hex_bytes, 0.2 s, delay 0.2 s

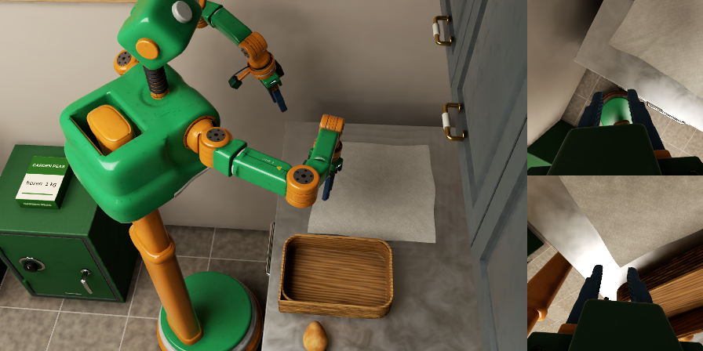R 76 1277 921, -11 99 -11, 71 0 -71, 32. L -23 1162 1139, 24 97 10, 47 -3 -88, 32. Camera 1394, -4 79 61, 100 6 0

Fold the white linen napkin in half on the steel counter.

7B68318B88027DA7F798288380AA447C78FC8C4982
